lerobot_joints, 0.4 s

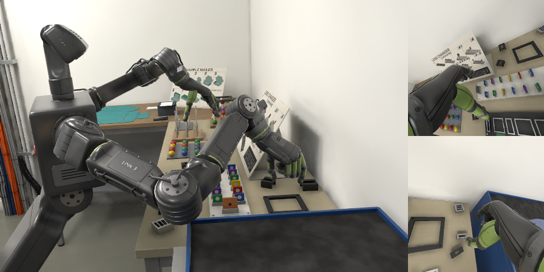R joints 62 55 -42 102 -138 100 -102, 548 -374 157, 14 13 -98, 66 -75 0, 37, tips 15 11 125, 15 82 125, 6 44 74, -10 40 66, -21 39 60. L joints 107 18 -78 106 73 -101 84, 451 -1 263, 0 0 -100, -100 0 0, 96, tips 15 12 123, 21 -106 124, 4 -106 125, -13 -107 122, -28 -104 102. Torso joints 390. Base. Camera 40 -1137 558, 33 90 -29, 93 -36 -6
{"right_j1.pos": 62.0, "right_j2.pos": 55.1, "right_j3.pos": -41.8, "right_j4.pos": 101.8, "right_j5.pos": -138.5, "right_j6.pos": 100.5, "right_j7.pos": -102.3, "right_grip.pos": 38, "right_thumb_x.pos": 14.6, "right_thumb_y.pos": 11.1, "right_thumb_z.pos": 124.6, "right_index_x.pos": 15.1, "right_index_y.pos": 82.2, "right_index_z.pos": 125.0, "right_middle_x.pos": 6.5, "right_middle_y.pos": 43.5, "right_middle_z.pos": 73.9, "right_ring_x.pos": -9.7, "right_ring_y.pos": 40.5, "right_ring_z.pos": 66.3, "right_little_x.pos": -21.2, "right_little_y.pos": 39.2, "right_little_z.pos": 59.6, "left_j1.pos": 106.8, "left_j2.pos": 18.5, "left_j3.pos": -77.5, "left_j4.pos": 106.0, "left_j5.pos": 72.9, "left_j6.pos": -100.5, "left_j7.pos": 83.8, "left_grip.pos": 100, "left_thumb_x.pos": 15.0, "left_thumb_y.pos": 12.0, "left_thumb_z.pos": 123.1, "left_index_x.pos": 21.1, "left_index_y.pos": -105.6, "left_index_z.pos": 124.2, "left_middle_x.pos": 4.0, "left_middle_y.pos": -106.2, "left_middle_z.pos": 125.3, "left_ring_x.pos": -12.6, "left_ring_y.pos": -106.9, "left_ring_z.pos": 121.5, "left_little_x.pos": -28.1, "left_little_y.pos": -104.4, "left_little_z.pos": 102.2, "t1.pos": 389.6, "forward.pos": 0.0, "left.pos": 0.0, "turn_left.pos": 0.0}

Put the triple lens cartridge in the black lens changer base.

{"right_j1.pos": 68.0, "right_j2.pos": 49.7, "right_j3.pos": -52.6, "right_j4.pos": 89.5, "right_j5.pos": -144.2, "right_j6.pos": 98.3, "right_j7.pos": -87.3, "right_grip.pos": 38, "right_thumb_x.pos": 14.7, "right_thumb_y.pos": 11.8, "right_thumb_z.pos": 124.2, "right_index_x.pos": 15.0, "right_index_y.pos": 82.4, "right_index_z.pos": 125.0, "right_middle_x.pos": 6.5, "right_middle_y.pos": 43.5, "right_middle_z.pos": 74.1, "right_ring_x.pos": -9.7, "right_ring_y.pos": 40.5, "right_ring_z.pos": 66.5, "right_little_x.pos": -21.0, "right_little_y.pos": 39.2, "right_little_z.pos": 59.6, "left_j1.pos": 106.8, "left_j2.pos": 18.5, "left_j3.pos": -77.5, "left_j4.pos": 105.9, "left_j5.pos": 73.0, "left_j6.pos": -100.6, "left_j7.pos": 83.8, "left_grip.pos": 100, "left_thumb_x.pos": 15.0, "left_thumb_y.pos": 12.0, "left_thumb_z.pos": 123.1, "left_index_x.pos": 21.1, "left_index_y.pos": -105.6, "left_index_z.pos": 124.2, "left_middle_x.pos": 4.0, "left_middle_y.pos": -106.2, "left_middle_z.pos": 125.3, "left_ring_x.pos": -12.6, "left_ring_y.pos": -106.9, "left_ring_z.pos": 121.5, "left_little_x.pos": -28.1, "left_little_y.pos": -104.4, "left_little_z.pos": 102.2, "t1.pos": 389.1, "forward.pos": 0.0, "left.pos": 0.0, "turn_left.pos": 0.0}
